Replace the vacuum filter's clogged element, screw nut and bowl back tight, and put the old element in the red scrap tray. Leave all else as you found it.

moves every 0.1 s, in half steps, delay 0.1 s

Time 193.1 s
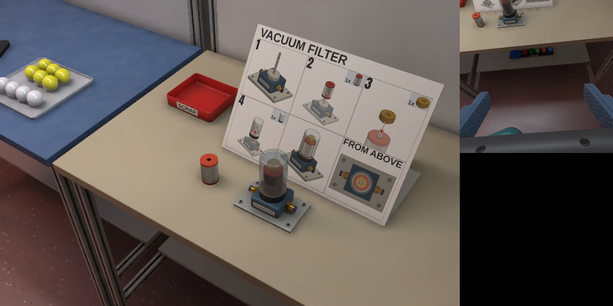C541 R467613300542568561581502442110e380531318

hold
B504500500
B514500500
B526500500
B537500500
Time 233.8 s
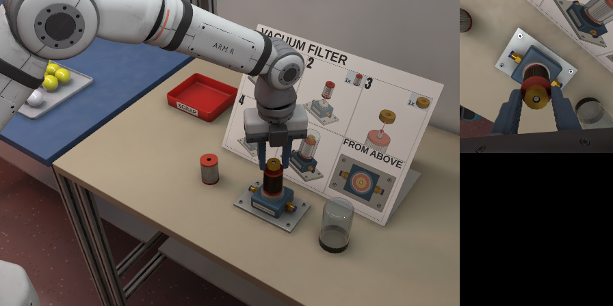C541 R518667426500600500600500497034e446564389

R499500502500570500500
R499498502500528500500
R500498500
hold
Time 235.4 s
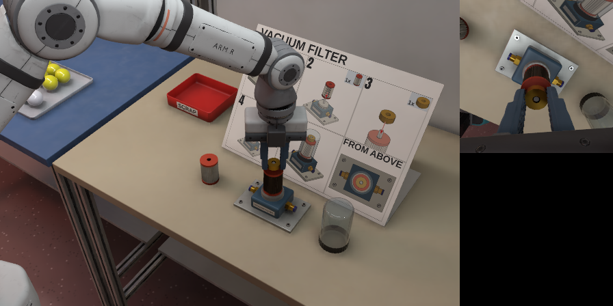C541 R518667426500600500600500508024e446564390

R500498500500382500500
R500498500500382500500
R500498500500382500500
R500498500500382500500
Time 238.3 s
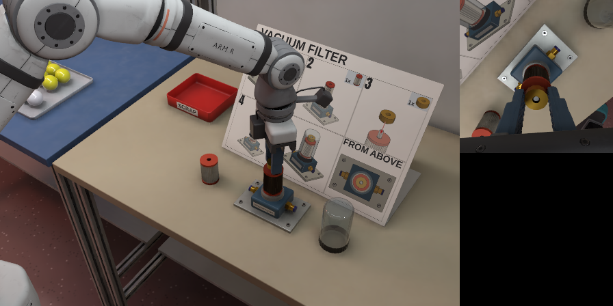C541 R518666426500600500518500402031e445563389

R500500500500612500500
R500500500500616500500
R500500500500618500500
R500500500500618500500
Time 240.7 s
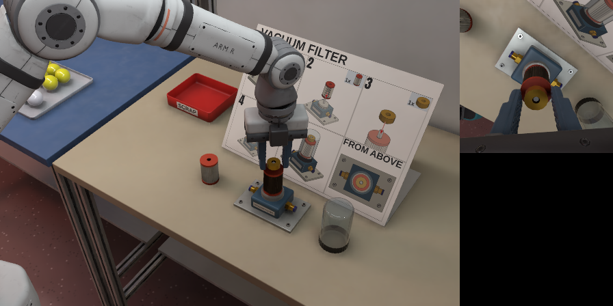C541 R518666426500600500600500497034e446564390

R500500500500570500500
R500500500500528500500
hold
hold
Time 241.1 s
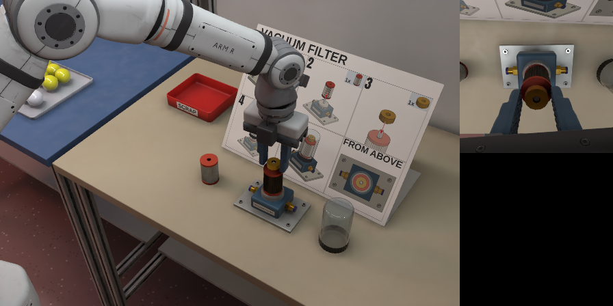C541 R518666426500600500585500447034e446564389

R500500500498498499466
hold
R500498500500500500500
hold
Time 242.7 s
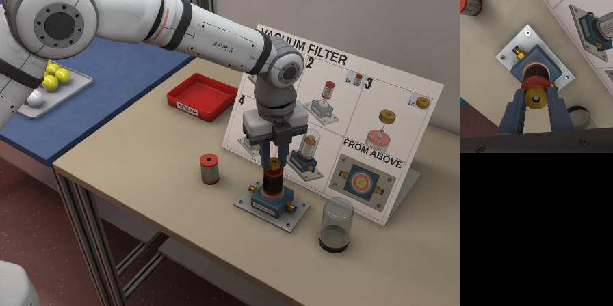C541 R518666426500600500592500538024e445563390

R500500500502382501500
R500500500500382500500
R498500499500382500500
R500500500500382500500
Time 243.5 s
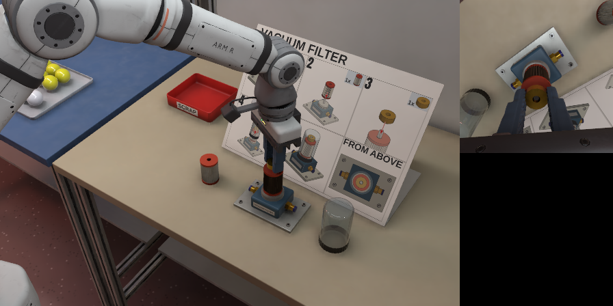C541 R519666426500600500451500587024e445563389

R499500502500382500500
R499500502500382500500
R499500502500380500500
R499500502500380500500
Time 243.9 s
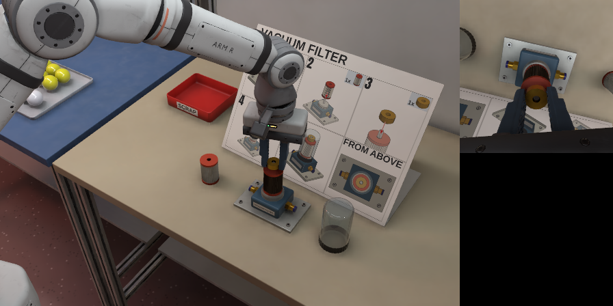C541 R519666426500600500402500521024e445563390

R500500500500382500500
R500500500500382500500
R500500500500382500500
R500502500500382500500
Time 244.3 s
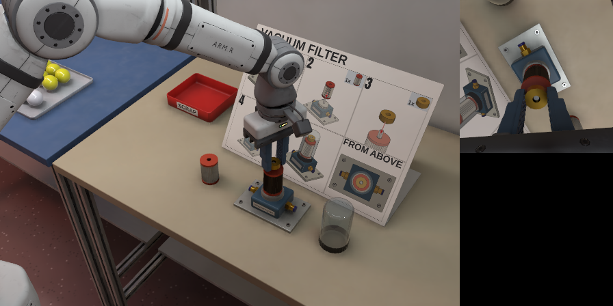C541 R518666426500600500420500440024e445563390

R499502502500382500500
R499502502500382500500
R500502500500390500500
R500502500500430500500
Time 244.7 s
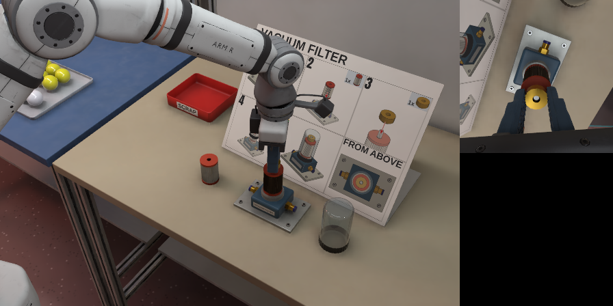C541 R518666426500600500492500400024e445563390

R500502500500472500500
hold
hold
R500502500500506500515
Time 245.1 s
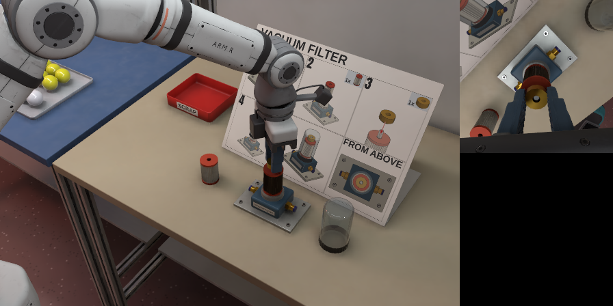C541 R518666426500600500523500403024e445563389

R500502500500520500510
R500502500500558500500
R500500500500594500500
R500498500500614500500
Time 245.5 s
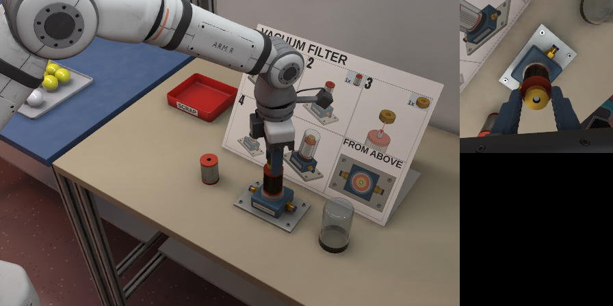C541 R518666427500600500505500400034e445563390

R500498500500618500500
R500500500500618500500
R500500500500618500500
R500500500500618500500
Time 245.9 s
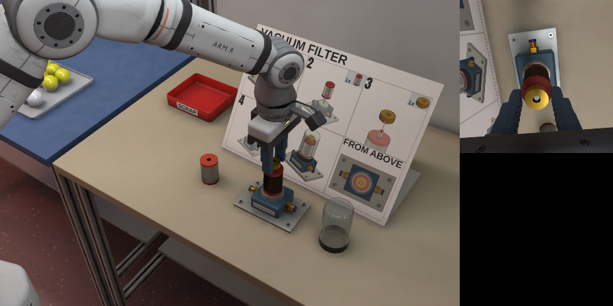C541 R518666427500600500430500428034e445563390

R500500500500618500500
R498500499500618500500
R498500499500618500500
R498500499500618500500
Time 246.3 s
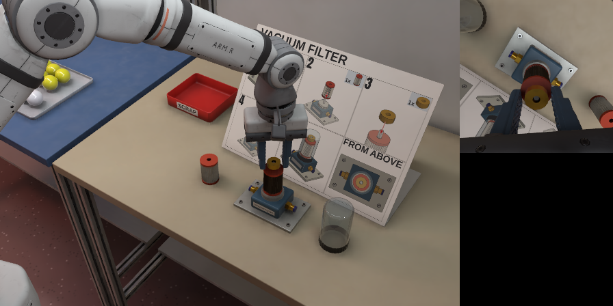C541 R519666426500600500400500505034e445563390

R500500500500618500500
R500498500500618500500
R500498500502618501500
R500500500502618501500
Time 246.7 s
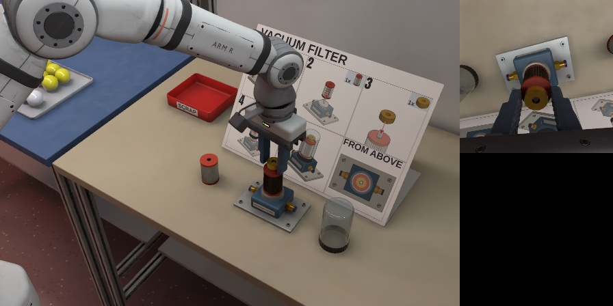C541 R518666426500600500438500578034e445563390

R501500498500618500500
R498500499500618500500
R498500499500618500500
R500500500500618500500
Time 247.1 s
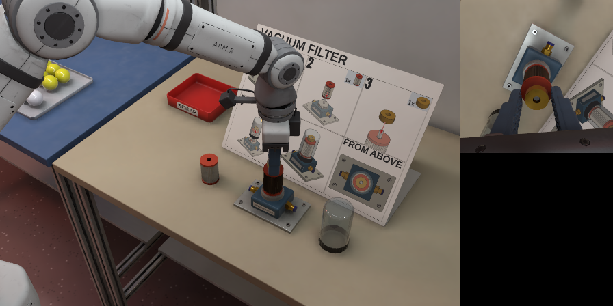C541 R518666426500600500517500599034e445563389

R502500501500618500500
R500500500500618500500
R500500500500610500500
R500500500500572500500
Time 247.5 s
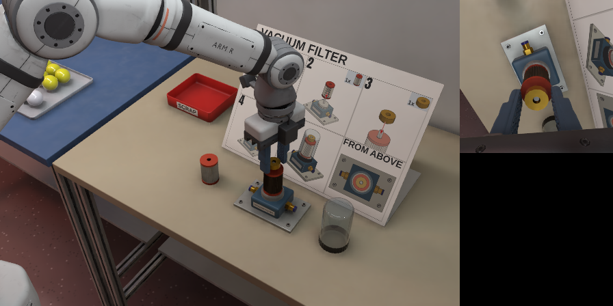C541 R518666426500600500585500552034e445563389

hold
hold
R498498499500500500500
hold
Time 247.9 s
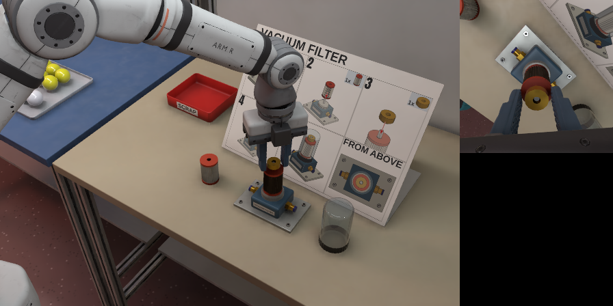C541 R518666426500600500597500523034e445563390

hold
R500500500500500500466
hold
hold
hold
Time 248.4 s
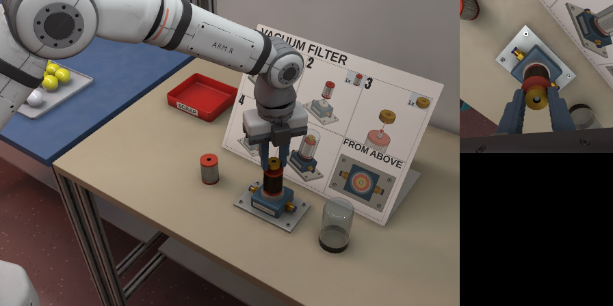C541 R518666426500600500597500523025e445563390

R498500499500492500500
R498498499500452500500
R500498500500408500500
R500498500500386500500
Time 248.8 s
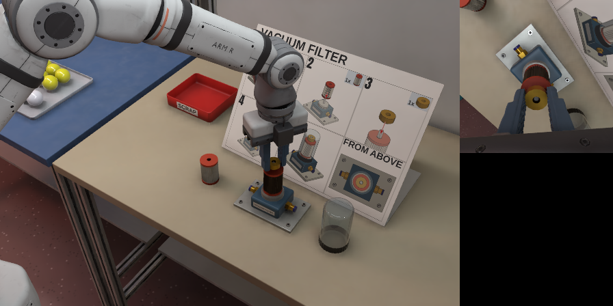C541 R518666426500600500590500544024e445563389

R500498500500382500500
R500498500500380500500
R498498499500380500500
R498498499500380500500
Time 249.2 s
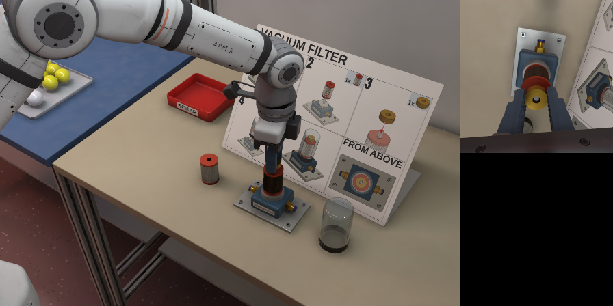C541 R518666426500600500526500596024e445563389

R500498500500380500500
R500498500500380500500
R500496500500380500500
R500496500500380500500
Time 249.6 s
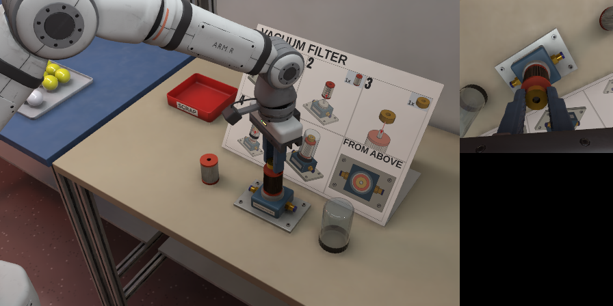C541 R519666426500600500444500583024e445563389

R500498500500382500500
R500498500500382500500
R501498498500380500500
R500498500500380500500
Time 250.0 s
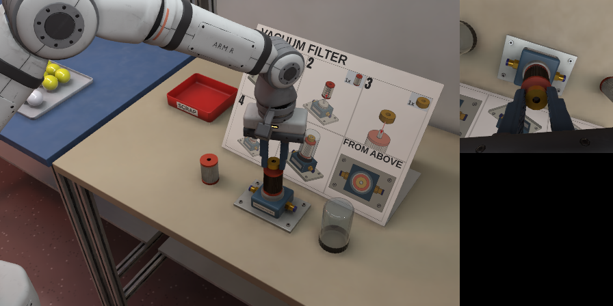C541 R519666426500600500401500513024e445563389

R500498500500380500500
R500500500500380500500
R500500500500380500500
R500498500500380500500
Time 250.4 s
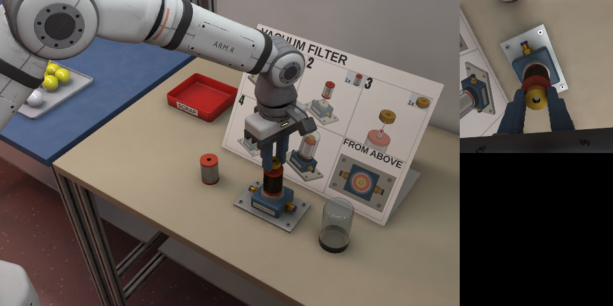C541 R519666426499600500426499433024e445563389

R500498500500380500500
R498498499501382498500
R498498499501390498500
R500494500500428500500
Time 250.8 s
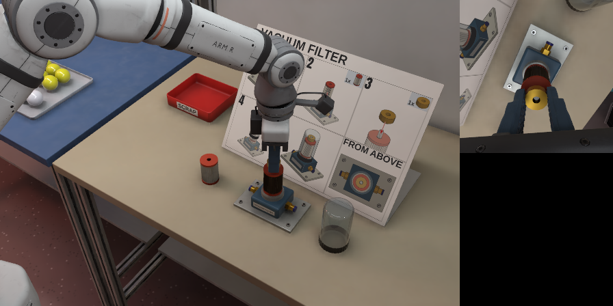C541 R518666426500600500501500400024e445563389

R499494502
R500490500500494500500
R498484499
R500476497
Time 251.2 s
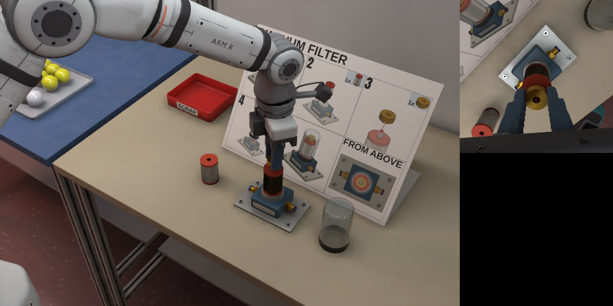C541 R518664427501600500523500403024e445563389

R500472497
R500478500
R500490500
hold
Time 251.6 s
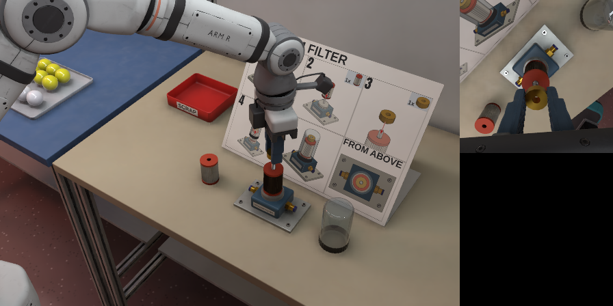C541 R518659426501600500523500403024e443561388

hold
R487500513500498500500
R472500529500494500500
R447498555500488500500
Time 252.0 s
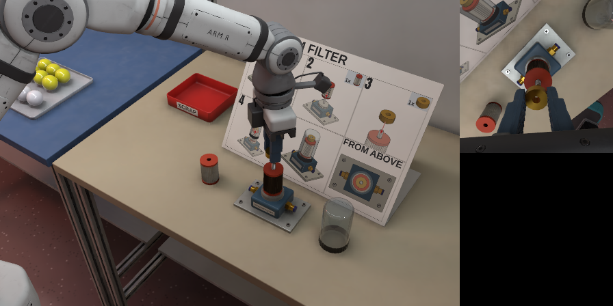C541 R517660428500600500524500403024e443561389

R427498575500482500500
R414500588500478500500
R409502591500478500500
R408500593502478501500
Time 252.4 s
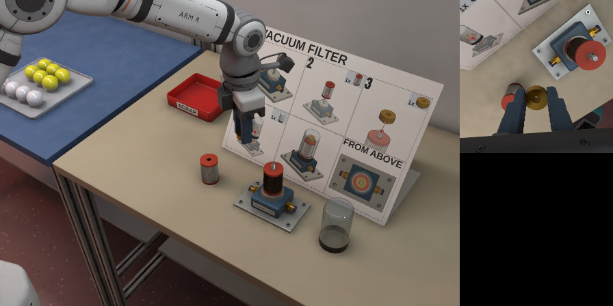C541 R501660443501600499537499407024e436558395

R408498596502476501500
R407514597500476500500
R410538592500480500500
R433570570500486503500
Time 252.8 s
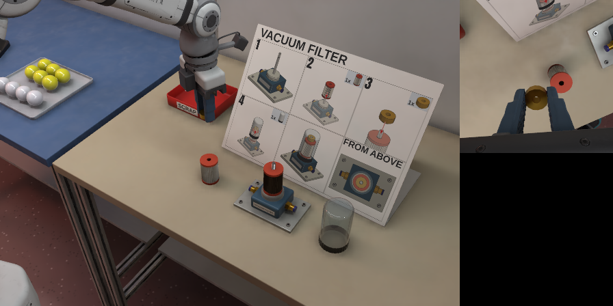C541 R482662463501600499552499414024e427556404

R461592541502492501500
R485612519
R497612508
R502590501
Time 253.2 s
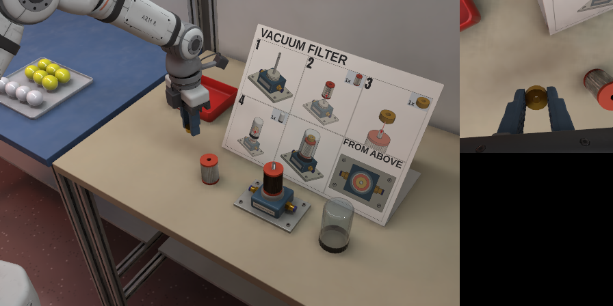C541 R475682471500600500556499417024e427564414

R501560498
R501538498500500500500
R501528498
R503516500
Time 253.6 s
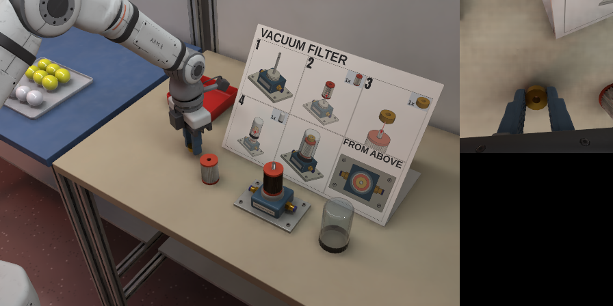C541 R475694471500600500556500417024e431572419

hold
hold
R498500499500500500536
hold
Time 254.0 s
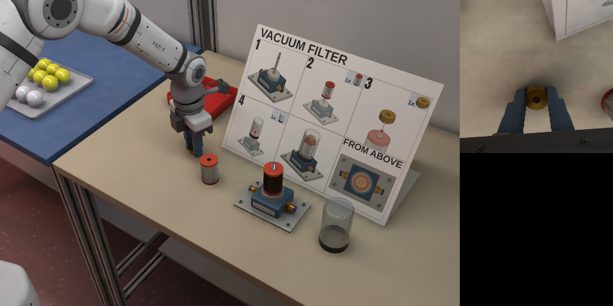C541 R475695471500600500556500417024e432573419

hold
hold
hold
hold
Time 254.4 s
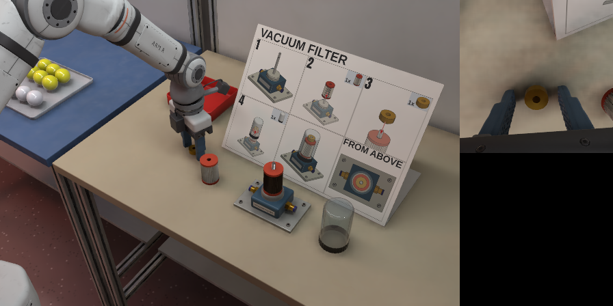C541 R475695471500600500556500417054e431573419

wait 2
R500496500
R502478501
R502452501499502494500
R504416501499504484500
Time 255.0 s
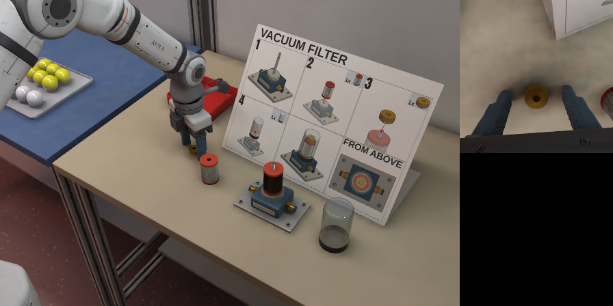C541 R475694471500600500556500417060e431572419

R509390495498506473500
R525384474502512458500
R542396449506520446500
R553430425512524446500
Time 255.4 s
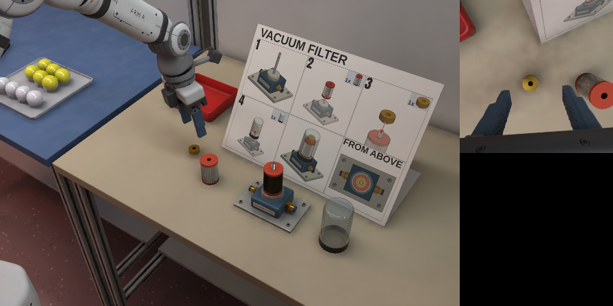C541 R478674470519598499551490414060e422559412

R558464413515526451500
R556486409518524458500
R553492412518522464500
R548492416519520466500
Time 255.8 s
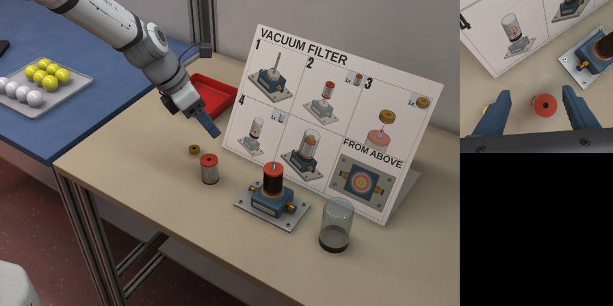C541 R489664453552586503530485406060e416548400

R547492417519518469500
R557496417521520470500
R569504417522520472500
R575524436516512479500
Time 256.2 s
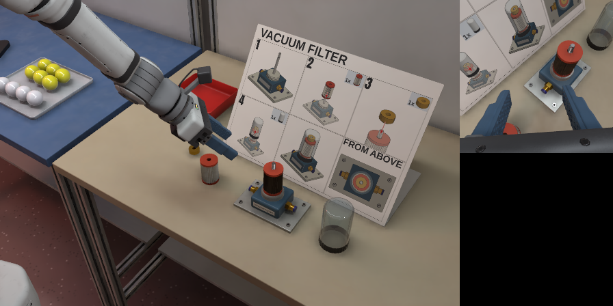C541 R499662436570571505514494401060e418546394

R572542460
R563552484501502496500
R555550497
R542540505
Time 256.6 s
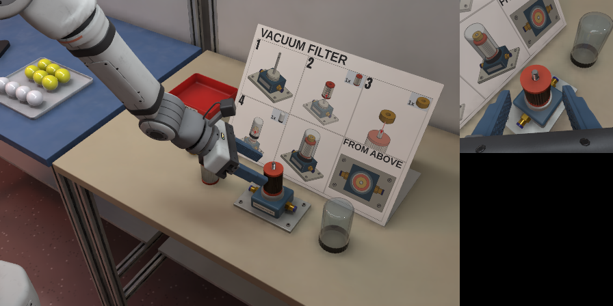C541 R514670426576564506508500400060e430553393

R533528503
R519514502
R509506502
hold
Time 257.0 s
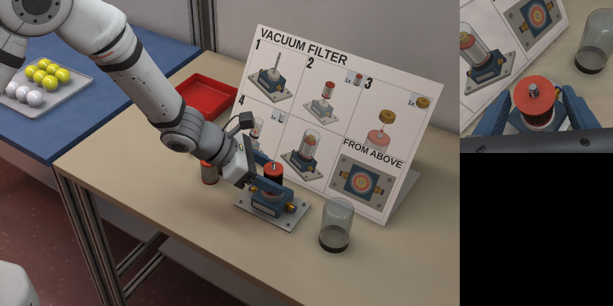C541 R521676427577564506508499400060e437559396

hold
R500498500500500500471
hold
hold
hold
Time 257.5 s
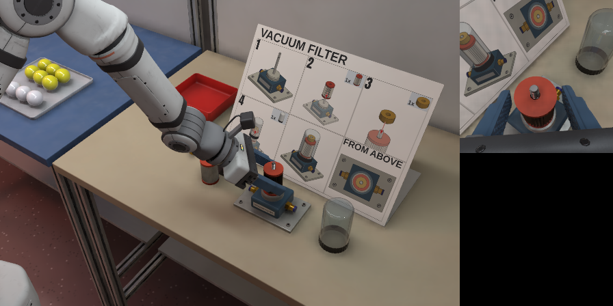C541 R522676427577564506508499400055e437559396

hold
hold
R498498499
R500486500500500500492
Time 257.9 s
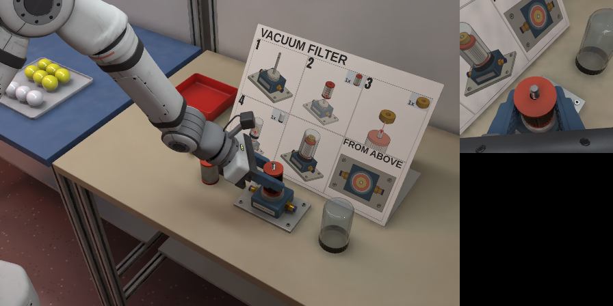C541 R522676427577564506508499400038e437559396

R501472498
R500450500
R497436500
R496428502
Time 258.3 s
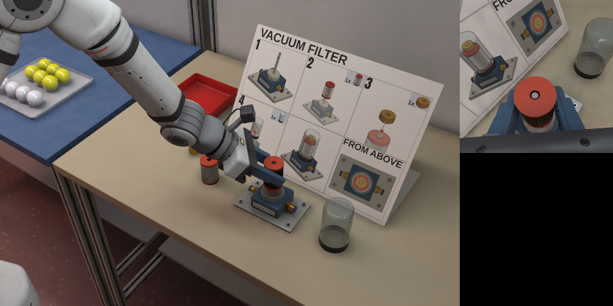C541 R522671427577564506508499400038e434556394

R494430501
R497440500
R499450502
R499470502
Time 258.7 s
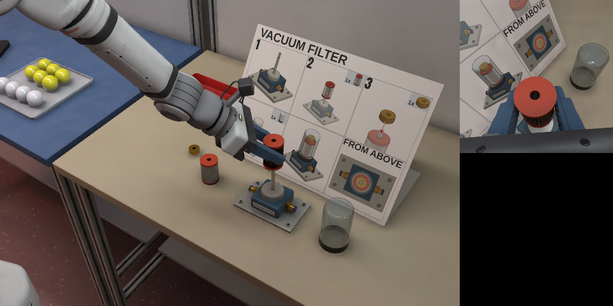C541 R521657427577564506508499400038e427549389

hold
hold
hold
R499480504
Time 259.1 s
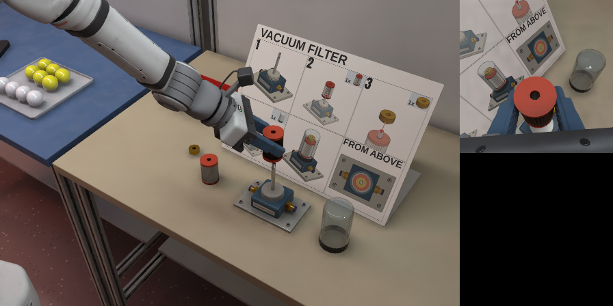C541 R521653427577564506508499400038e425547388

R493460515500498500500
R479454550500492500500
R465464587500484500500
R458484616500480500500
